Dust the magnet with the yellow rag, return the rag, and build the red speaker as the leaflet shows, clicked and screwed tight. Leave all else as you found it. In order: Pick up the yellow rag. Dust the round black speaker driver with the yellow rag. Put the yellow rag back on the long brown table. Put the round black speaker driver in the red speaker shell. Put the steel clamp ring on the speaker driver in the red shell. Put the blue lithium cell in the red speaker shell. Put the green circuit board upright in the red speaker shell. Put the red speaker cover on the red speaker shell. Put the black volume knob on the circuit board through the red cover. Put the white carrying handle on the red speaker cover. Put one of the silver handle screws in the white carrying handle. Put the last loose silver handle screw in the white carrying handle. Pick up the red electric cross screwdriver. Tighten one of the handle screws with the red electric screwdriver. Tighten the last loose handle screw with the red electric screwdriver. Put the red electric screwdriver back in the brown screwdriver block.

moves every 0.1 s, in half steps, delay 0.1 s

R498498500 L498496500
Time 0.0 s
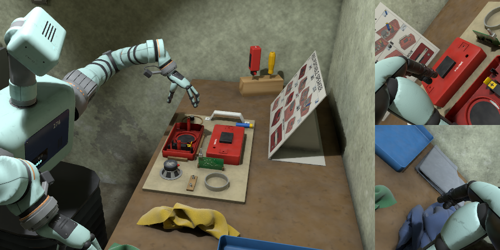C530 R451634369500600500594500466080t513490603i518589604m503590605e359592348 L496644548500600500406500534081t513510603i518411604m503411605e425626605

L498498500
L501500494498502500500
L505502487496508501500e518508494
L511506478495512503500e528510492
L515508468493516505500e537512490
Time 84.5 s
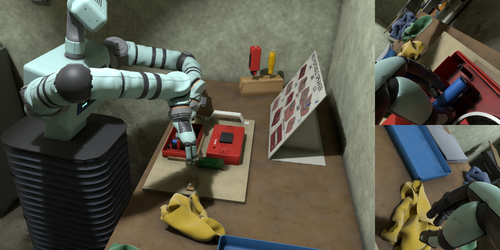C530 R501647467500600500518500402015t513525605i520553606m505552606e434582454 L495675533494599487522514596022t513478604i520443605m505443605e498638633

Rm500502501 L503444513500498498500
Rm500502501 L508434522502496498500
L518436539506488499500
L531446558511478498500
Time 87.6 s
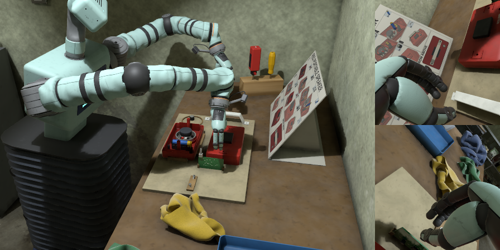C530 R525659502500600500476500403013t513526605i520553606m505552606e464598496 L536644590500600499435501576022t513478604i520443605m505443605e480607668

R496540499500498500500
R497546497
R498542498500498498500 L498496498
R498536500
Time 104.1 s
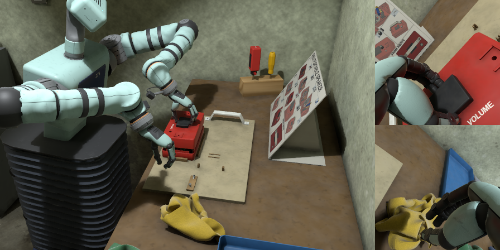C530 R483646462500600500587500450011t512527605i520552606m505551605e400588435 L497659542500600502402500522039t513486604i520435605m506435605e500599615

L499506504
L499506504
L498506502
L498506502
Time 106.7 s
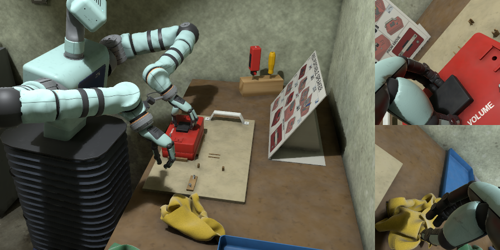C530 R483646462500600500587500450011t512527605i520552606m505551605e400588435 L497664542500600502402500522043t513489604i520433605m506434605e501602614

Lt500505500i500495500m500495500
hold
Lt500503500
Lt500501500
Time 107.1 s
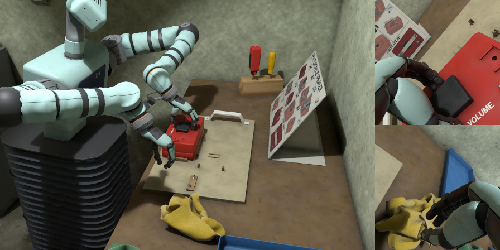C530 R483646462500600500587500450011t512527605i520552606m505551605e400588435 L497664542500600502402500522052t513493604i520429605m506429605e501602614

L497482503500502500500
L499456506500504500500
L500454518500512500500
L502474537498524500500
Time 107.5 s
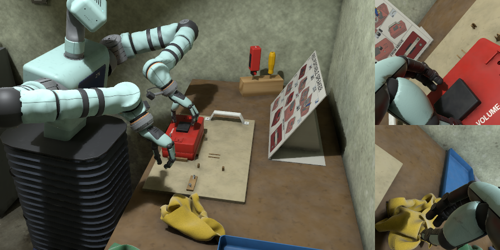C530 R483646462500600500587500450011t512527605i520552606m505551605e400588435 L497658542501600502403500524053t513494604i520428605m506429605e500599615

L506492550498534500500
R501496504500498500500 L509500553500536500500
L509500553500536500500
L507500553500538502500
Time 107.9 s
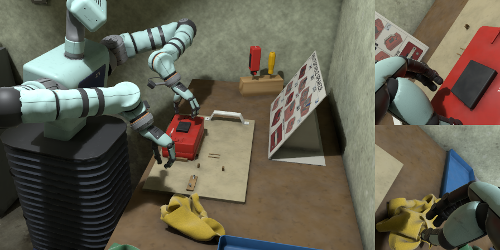C530 R483646463500600500587500451011t512527605i520552606m505551605e400588435 L499657553501600501412500548053t513494604i520428605m506429605e499603633

L505500552500538502500
L505500552500536500500
L506500550500536500500
R498498502 L507500551500536500500
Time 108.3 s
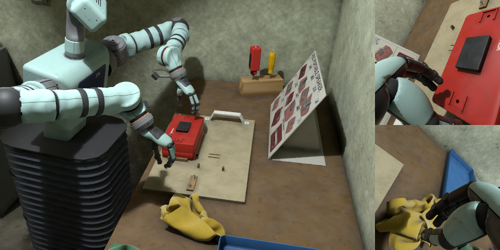C530 R483646463500600500587500451011t512527605i520552606m505551605e400588435 L500657564501600501429500571053t513494604i520428605m506429605e491607653

L507500553500538502500
L507500553500538502500
L507500551500538500500
L507500551500538500500
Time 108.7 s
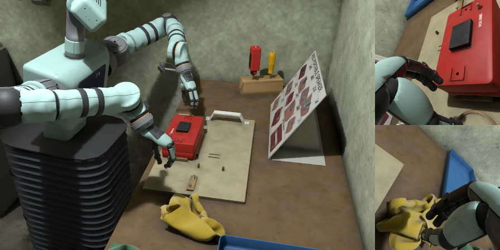C530 R483646463500600500587500451011t512527605i520552606m505551605e400588435 L502658576500600500453500588053t513494604i520428605m506429605e480606668

L508504549500536500500
L505508542500536500500
L504518529500536500500
L502528517500534500500
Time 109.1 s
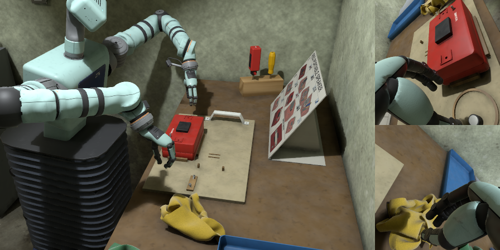C530 R483646463500600500587500451011t512527605i520552606m505551605e400588435 L504660585500600499479501598053t513494604i520428605m506429605e471604675

L501530506502530500500
L498524502502522500500
L496514501500512500500
L498504502
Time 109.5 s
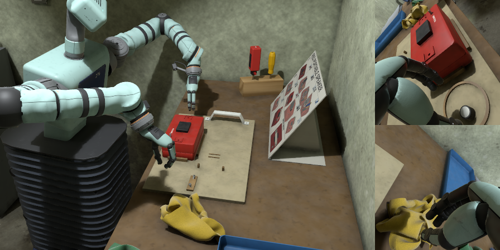C530 R483646463500600500587500451011t512527605i520552606m505551605e400588435 L504666587499600499498501600053t513494604i520428605m506429605e473608674

hold
L498496500
hold
L500508502t500495500i500505500m500505500
L502530502500502498500
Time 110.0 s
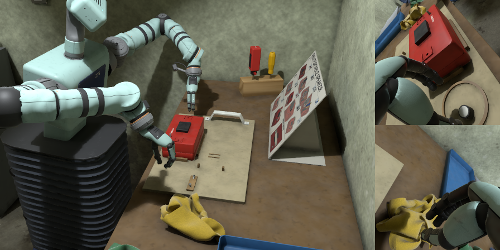C530 R483646463500600500587500451011t512527605i520552606m505551605e400588435 L504666587500600499499501600053t513494604i520428605m506429605e473608674

L502542502t500495500i500505500m500505500
L499542504502500500500t500499500i500501500m500501500
L499538504t500493499i500503499m499503499
L498530502t500499500i500501500m500501500
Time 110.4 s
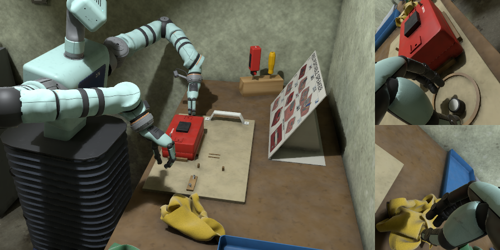C530 R483646463500600500587500451011t512527605i520552606m505551605e400588435 L505675587500600500500500600043t513489605i520433605m506434605e475612674

L498520502t500493499i500504500m500504499
Lt500501500i500500501m500499500
Li500499500
hold
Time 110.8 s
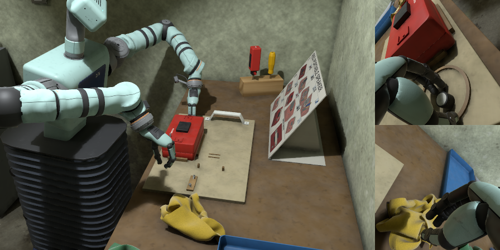C530 R483646463500600500587500451011t512527605i520552606m505551605e400588435 L505680588500600500500500600036t513484604i520436605m506436605e476614673

L498498500
Lt500496500i500505500m500504500
Li500505500
Lt500496500i500505500m500504500
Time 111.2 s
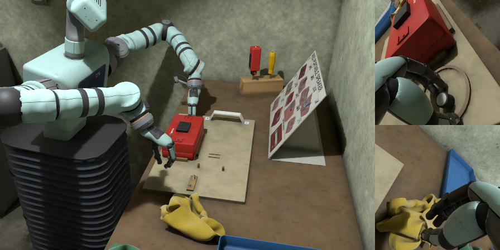C530 R483646463500600500587500451011t512527605i520552606m505551605e400588435 L505680588500600500500500600036t513485604i520437605m505436605e476614673

Lt500496500i500505500m500504500
Lt500501500i500504500m500504500
Li500505500m500504500
Li500505500m500504500
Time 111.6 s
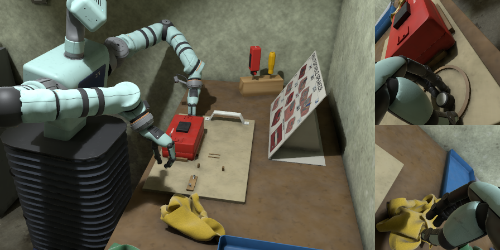C530 R483646463500600500587500451011t512527605i520552606m505551605e400588435 L505680588500600500499500600030t513484604i520443605m505441605e476614673

Li500505500m500504500
Li500505500m500504500
Li500505500m500504500
Li500505500m500504500
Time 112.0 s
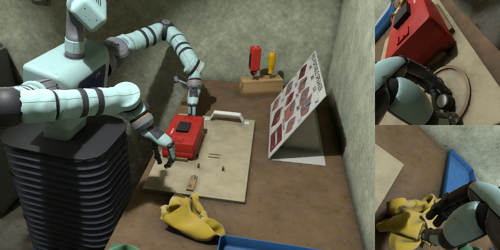C530 R483646463500600500587500451011t512527605i520552606m505551605e400588435 L505680588500600500500500600025t513485604i520449605m505446605e476614673

Li500505500m500504500
Li500505500m500504500
Li500505500m500504500
Lm500504500
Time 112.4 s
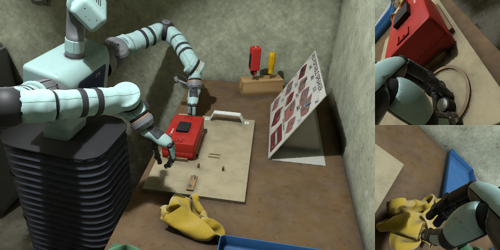C530 R483646463500600500587500451011t512527605i520552606m505551605e400588435 L505680588500600500500500600019t513485604i520455606m505451605e476614673

Lm500504500
Lm500505500
Lt500495500i499502499m500501499
Lt501487498i498505498m500503498
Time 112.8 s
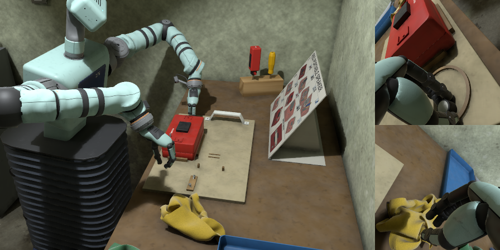C530 R483646463500600500587500451011t512527605i520552606m505551605e400588435 L505680588500600500500500600016t513485604i520458605m505456605e476614673

Lt501480496i498508497m499506496
Lt501479495i498509497m499507496
Lt501478494i498509496m499508496
hold
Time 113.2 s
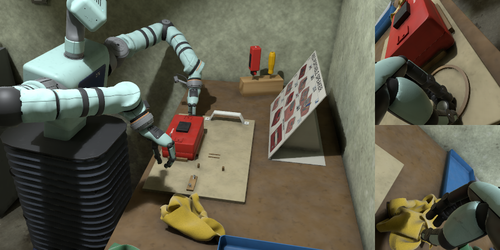C530 R483646463500600500587500451011t512527605i520552606m505551605e400588435 L505680588500600500499500600011t513482604i520461604m505456604e475614673

Li497505497
Li497503498m500508496
Li497504498
L499484496
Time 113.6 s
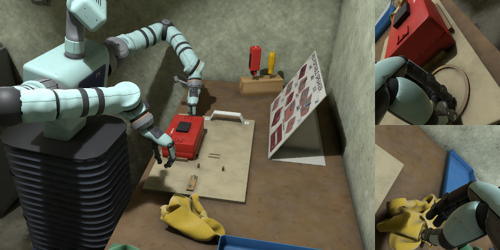C530 R483646463500600500587500451011t512527605i520552606m505551605e400588435 L505680588500600501499499600010t513482604i519462604m505456604e475614673

L499462496
L497440497t500484496
L495428497t500488497i499506498m500508496
L492422480t500486497
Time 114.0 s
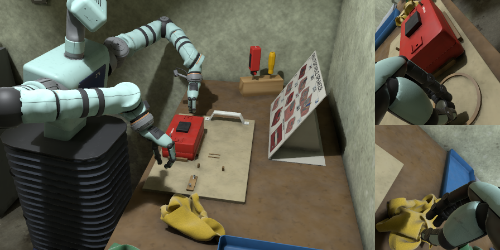C530 R483646463500600500587500451011t512527605i520552606m505551605e400588435 L505671587500600500499500600010t513480604i519460605m505455605e474611674

L485422458t500484496i498507497m499509495
L477440434t500486497i498505498m499508496
L471470416i498503498
L469488407
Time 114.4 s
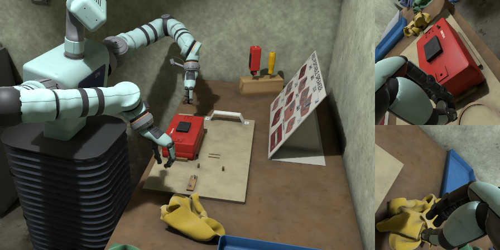C530 R483646463500600500587500451011t512527605i520552606m505551605e400588435 L501657576500600501499499600010t513480604i520462604m505455605e478608670

L467494407t500484496i498504498m499509496e559508427
L465496407t501482495m499509495e556508420
L465498407t501480494i498504498m499510494e551510413
L467500407
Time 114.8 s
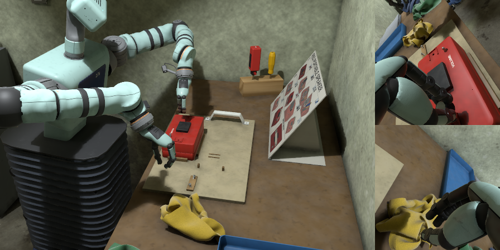C530 R483647463500600500587500451011t512527605i520552606m505551605e400588435 L494657555500600501500499600009t512481604i519463604m505455605e491610654

L469496407
L470498412
L471498418
R498496502 L475498433
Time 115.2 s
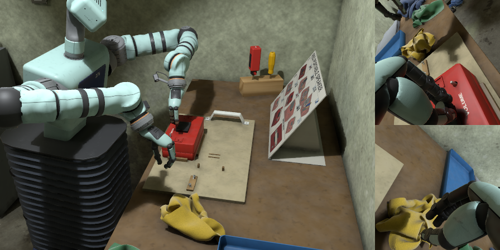C530 R483646463500600500587500451011t512527605i520552606m505551605e400588435 L488657535500600501500499600008t512480604i519463604m504455605e500611633

L483498453
L489498473
Lt501484496i499502499m501510495
Lt500487497i500501500m501509496
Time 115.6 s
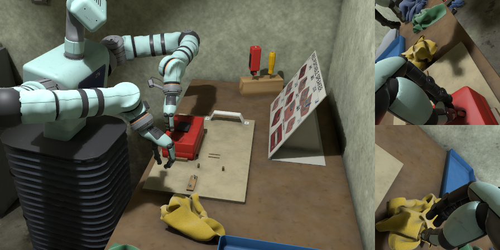C530 R483646462500600500587500451011t512527605i520552606m505551605e400588435 L485657525500600501500499600008t512480604i519463604m504455605e502611620

L499498504498500500500
Li501499500
hold
L498500502498500498500
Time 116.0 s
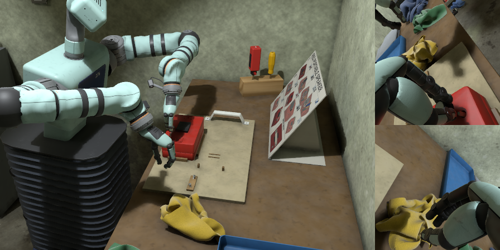C530 R483646463500600500587500451011t512527605i520552606m505551605e400588435 L485657525500600500499500600008t512479604i519463604m506454606e502611621

L495502503500500492500
L493504505501500488500
L493506505499500487500
L493504505499500487500
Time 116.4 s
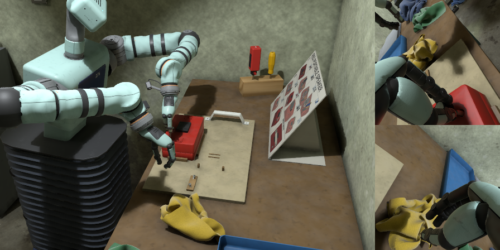C530 R483646463500600500587500451011t512527605i520552606m505551605e400588435 L484658526506600500499500600008t512479604i519464603m506454606e502611620

L493504505499500487500i501498501m499510494
L493504505498500489500
L495504505498498491500
L495504505499500494500
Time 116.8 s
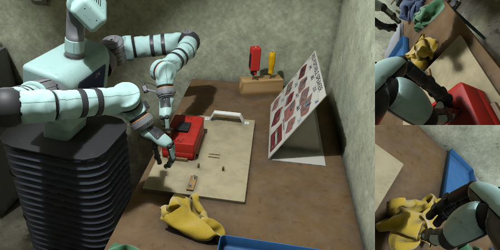C530 R483646463500600500587500451011t512527605i520552606m505551605e400588435 L483660526515599499499502600008t512479604i520463604m507454605e502612620

L497506503
L498508502
L498508502
L500508502
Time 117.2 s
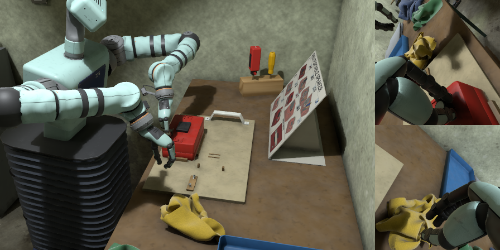C530 R483646463500600500587500451011t512527605i520552606m505551605e400588435 L483662526517599499500502600009t512479604i520462604m508454605e502613619

L500508502
L500508502t501487497m497511494
L500508502
L500506502t501484496i499501500m496512494
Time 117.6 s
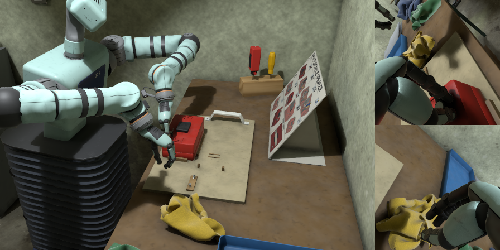C530 R483646463500600500587500451011t512527605i520552606m505551605e400588435 L483663526517599498500502600008t513479604i520462604m508455605e502614619

L500502502t502482495m496513493
Li499501499
L502500502i498506497m501511494
Lt500483495m498512494
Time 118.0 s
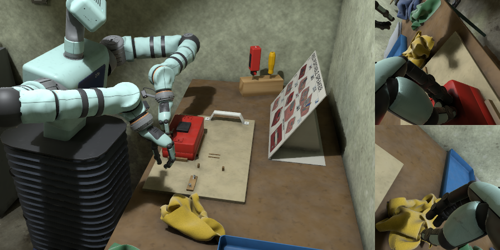C530 R483646463500600500587500451011t512527605i520552606m505551605e400588435 L483664526517599499500502600007t514478604i519463603m507455605e502615619

Li498504498
hold
L500498502i499502500
hold
L500498502
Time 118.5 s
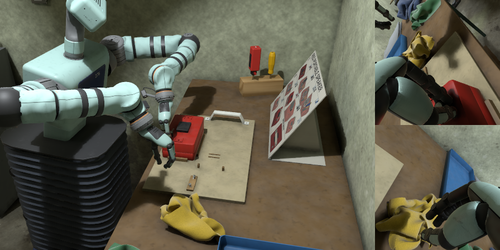C530 R483646463500600500587500451011t512527605i520552606m505551605e400588435 L483664526517599499500502600006t515478604i519464603m506455605e502615619

hold
hold
Lt498483495
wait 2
Lt499488497i499500500m499508496
Lt500496499i499500500m500503499
Lt500501500i500499500m500499500
Lt500501500m500499500
Lt500501500i501499501m500498500
Lt500501500i501497502m500497500
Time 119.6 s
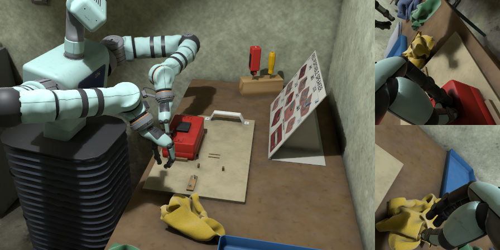C530 R483646463500600500587500451011t512527605i520552606m505551605e400588435 L483664526517599499499502600009t514481604i518465603m506454605e502614619

Lt500505500i502490502m500492500
Lt499510500i501475501m500486500
Lt499516500i501466499m499484500
L498498502t499511500i501469497m499488500
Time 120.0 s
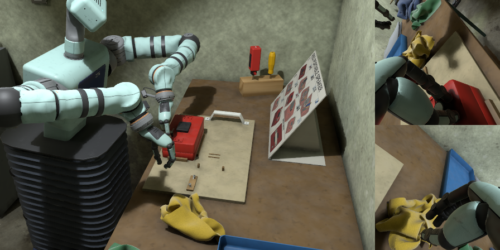C530 R483646463500600500587500451011t512527605i520552606m505551605e400588435 L483663526517599499499502600021t514485604i519458605m506446605e502614619

Lt499502500i499478496
Lt499496500i500497500
L499492504t500494500i500505502
L501470506t500494500i500508503
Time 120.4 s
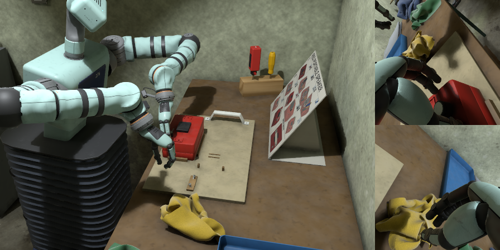C530 R483646462500600500587500451011t512527605i520552606m505551605e400588435 L483664526517599499499502600050t513493604i520426602m505434605e502615619

L508454512
L531466535500504502500
L555482557501508506500
L567492570501508506500
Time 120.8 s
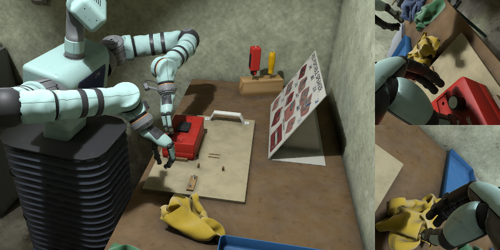C530 R483646462500600500587500451011t512527605i520552606m505551605e400588435 L486657530516599498501502600041t513488604i520434605m505434605e501610625

L570496572501508506500
L570498572503510507500
L570498572503510505500
L571498570501510504500
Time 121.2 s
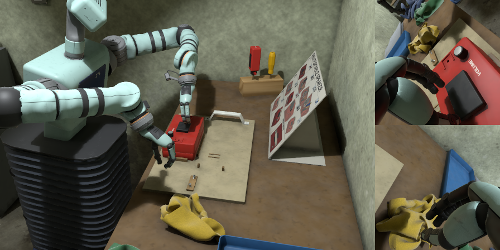C530 R483646463500600500587500451011t512527605i520552606m505551605e400588435 L502656546511599498508501600041t513488604i520434605m505434605e497611642

L571500570503510507500
L571500570503510507500
L571498570501508504500
L569498570503508505500
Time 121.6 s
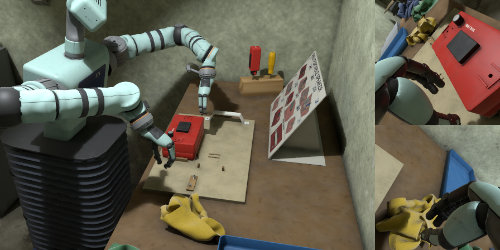C530 R483646463500600500587500451011t512527605i520552606m505551605e400588435 L518657561506600498515501599041t513488604i520434605m505434605e493614652

L567500570503510505500
L564506565503508505500
L557510557503508505500
L540510541
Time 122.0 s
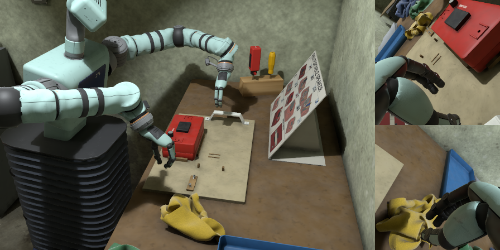C530 R483646463500600500587500451011t512527605i520552606m505551605e400588435 L533657577501600499522501598041t513488604i520434605m505434605e492616654

L525506526502504500500
L512502513
hold
hold
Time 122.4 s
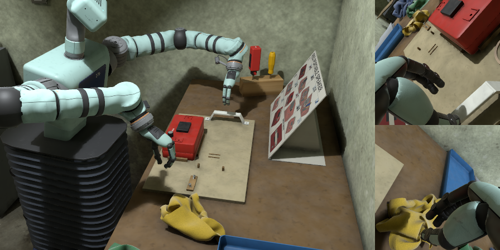C530 R483646463500600500587500451011t512527605i520552606m505551605e400588435 L540659583499600499525501597041t513488604i520434605m505434605e493618652

hold
hold
hold
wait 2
L498518498
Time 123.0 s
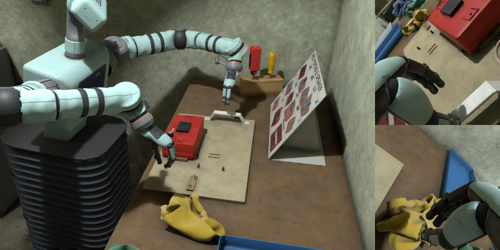C530 R483646463500600500587500451011t512527605i520552606m505551605e400588435 L540660583500600500525500597041t513488604i520434605m505434605e493618652

L499540496
L497544497
L496540499
L496534501e503512495
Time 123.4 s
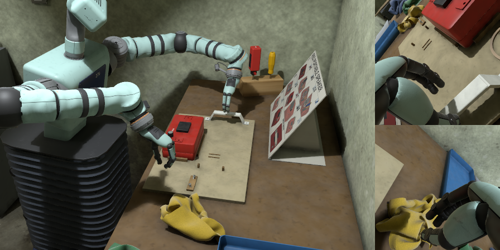C530 R483646463500600500587500451011t512527605i520552606m505551605e400588435 L540668582500600500525500597041t513488604i520434605m505434605e493622651

L498526502
L498512500
L498502500
hold
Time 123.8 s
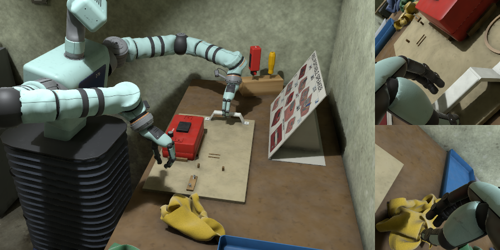C530 R483646463500600500587500451011t512527605i520552606m505551605e400588435 L540673582500600500525500597041t513488604i520434605m505434605e493624651

hold
Lt500498500i500503500m500503500
Lt500496500i500505500m500505500
Lt500496500i500505500
Lt500496500i500505500m500505500
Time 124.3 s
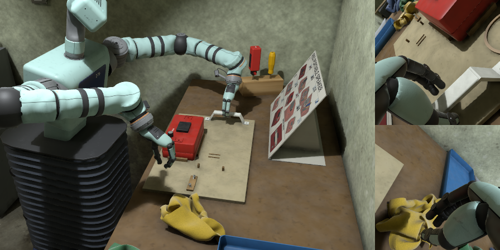C530 R483646463500600500587500451011t512527605i520552606m505551605e400588435 L540673582500600500525500597035t513485604i520438605m505438605e493624651

Lt500496500i500505500m500505500
Lt500496500i500505500m500505500
Lt500496500i500505500m500505500
Lt500496500i500505500m500505500
